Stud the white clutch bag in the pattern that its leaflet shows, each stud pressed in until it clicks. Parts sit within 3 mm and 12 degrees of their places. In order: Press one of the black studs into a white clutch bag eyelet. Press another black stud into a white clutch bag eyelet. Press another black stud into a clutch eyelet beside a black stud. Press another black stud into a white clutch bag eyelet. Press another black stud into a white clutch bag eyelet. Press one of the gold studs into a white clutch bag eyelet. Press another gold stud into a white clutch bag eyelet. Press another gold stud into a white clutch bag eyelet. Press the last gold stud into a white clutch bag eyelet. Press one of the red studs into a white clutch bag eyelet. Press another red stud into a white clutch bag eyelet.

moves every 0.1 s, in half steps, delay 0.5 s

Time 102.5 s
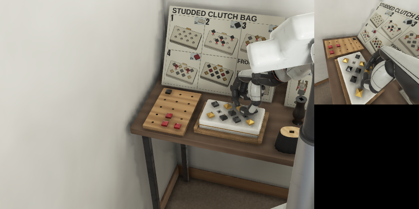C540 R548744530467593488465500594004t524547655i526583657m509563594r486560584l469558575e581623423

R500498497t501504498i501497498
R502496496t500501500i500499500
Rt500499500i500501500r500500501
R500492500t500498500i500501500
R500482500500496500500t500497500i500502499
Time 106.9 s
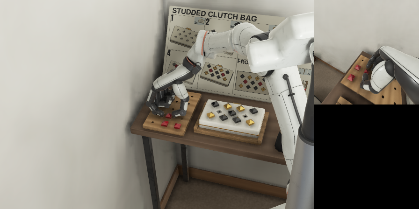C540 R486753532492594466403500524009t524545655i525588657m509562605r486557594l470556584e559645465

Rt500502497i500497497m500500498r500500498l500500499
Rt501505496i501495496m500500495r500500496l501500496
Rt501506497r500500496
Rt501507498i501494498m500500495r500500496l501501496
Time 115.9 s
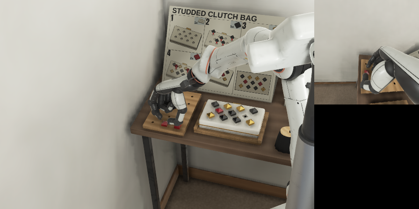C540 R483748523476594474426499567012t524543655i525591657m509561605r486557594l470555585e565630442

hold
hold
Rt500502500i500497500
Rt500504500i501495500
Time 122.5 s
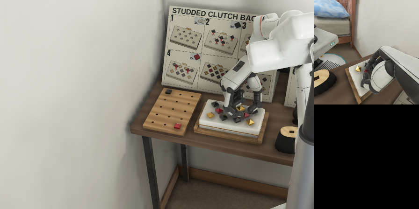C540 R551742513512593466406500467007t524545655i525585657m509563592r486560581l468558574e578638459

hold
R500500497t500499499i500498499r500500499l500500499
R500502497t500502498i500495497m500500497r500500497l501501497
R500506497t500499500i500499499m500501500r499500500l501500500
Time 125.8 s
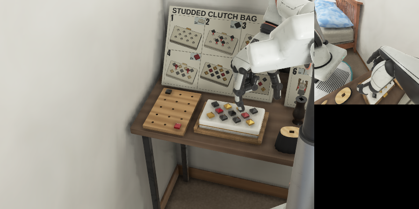C540 R557710494512593466406500467073t522502677i521632679m509562606r486557594l470556584e580625433

Rt500499500
R499500498
hold
hold
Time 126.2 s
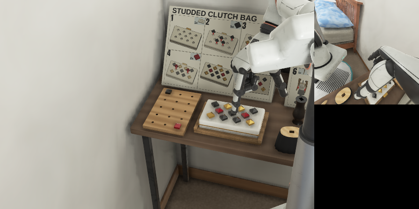C540 R557710494512593466406500467098t522486675i522648676m509562606r486557594l470556584e580625433

hold
hold
hold
hold
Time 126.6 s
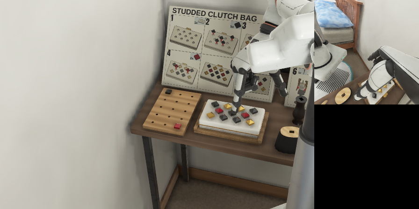C540 R556710494512593466406500467099t522484675i522647677m509562606r486557594l470556584e580625433

hold
hold
hold
hold
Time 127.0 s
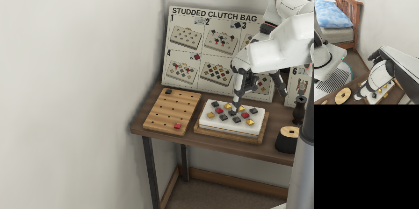C540 R556710494512593466406500467099t522484675i522647677m509562606r486557594l470556584e580625433

hold
hold
hold
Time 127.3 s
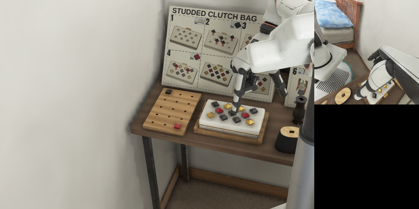C540 R556710494512593466406500467099t522484675i522647677m509562606r486557594l470556584e580625433

hold
hold
hold
hold
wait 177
done
